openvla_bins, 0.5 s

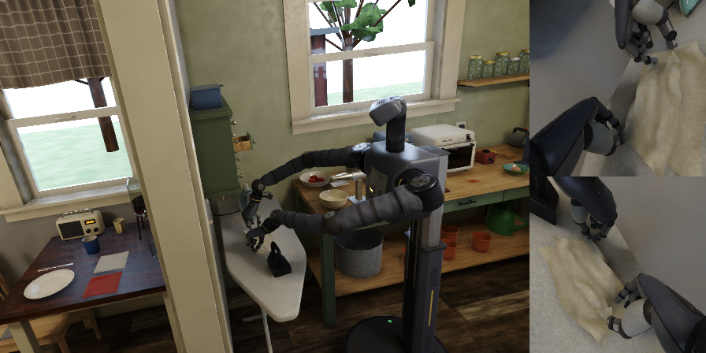R -49 267 1763, 25 85 46, -71 48 -51, 14, tips 15 26 124, 15 67 125, 7 43 75, -10 40 66, -22 39 59. L -49 345 1597, -10 96 27, 90 20 -38, 0, tips 15 -40 123, 16 -54 125, 6 -44 68, -10 -42 60, -22 -40 54. Camera 1794, -10 -93 -36

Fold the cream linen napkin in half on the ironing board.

135 136 136 128 129 127 38 128 128 128 128 128 128 128 128 128 128 128 128 128 128 128 128 128 128 128 128 128 0 128 128 128 128 128 128 128 128 128 128 128 128 128 128 128
